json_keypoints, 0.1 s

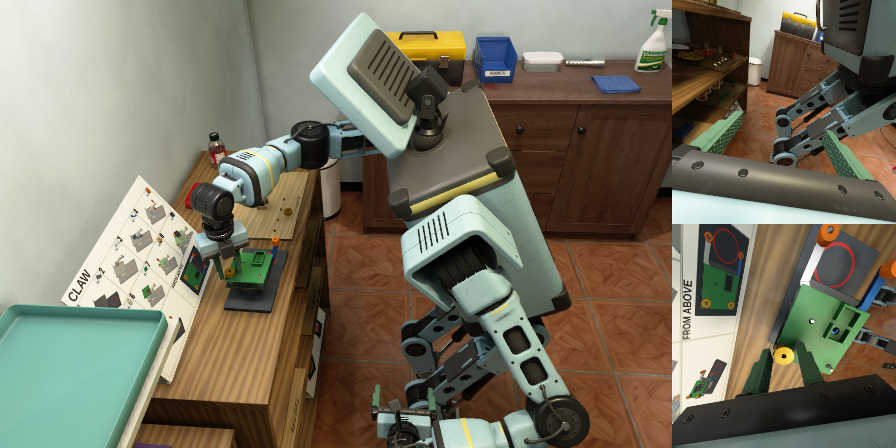R 575 87 960, 0 -1 -100, -88 -48 1, 33. L 166 287 753, -8 -96 -27, -100 8 1, 110. Base. Camera 260 990 1839, 5 -77 -63, -100 -2 -4
{"right": {"points": [575.4, 88.0, 1080.0, 598.2, 99.5, 959.7, 551.6, 73.7, 960.3]}, "left": {"points": [176.0, 402.3, 785.1, 101.1, 292.7, 753.5, 230.6, 281.7, 751.8]}, "base": [0.0, 0.0, 0.000]}

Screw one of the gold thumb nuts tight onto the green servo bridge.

{"right": {"points": [576.8, 87.8, 1080.0, 591.1, 108.1, 959.6, 560.6, 64.6, 960.4]}, "left": {"points": [175.8, 402.2, 785.0, 100.9, 292.6, 753.4, 230.5, 281.6, 751.7]}}
